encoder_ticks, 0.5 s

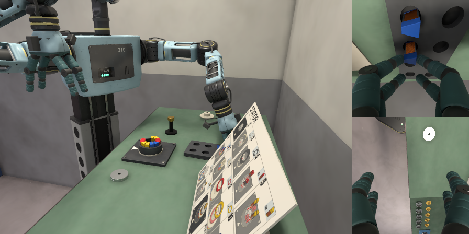R joints 109 78 -75 123 113 -115 23, 341 -304 321, 0 0 -100, 88 47 0, 112, tips 19 -66 131, 19 66 131, -19 66 131, -19 -66 131. L joints 92 31 -112 84 68 -66 -3, 600 186 59, 37 17 -91, -42 91 0, 17, tips 19 16 132, 19 -17 132, -19 -16 131, -19 17 131. Torso joints 729. Base. Camera 948 -501 451, -65 68 -35, 72 69 0
3288,2931,1197,3448,3337,737,2312,112,19,-66,131,19,66,131,-19,66,131,-19,-66,131,3097,2406,774,3009,2824,1301,2013,17,19,16,132,19,-17,132,-19,-16,131,-19,17,131,729,0,0,2048

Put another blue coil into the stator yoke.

3288,2931,1197,3448,3337,737,2312,112,19,-66,131,19,66,131,-19,66,131,-19,-66,131,3097,2404,774,3007,2825,1300,2012,0,19,4,127,19,0,125,-19,0,125,-19,2,125,729,0,0,2048
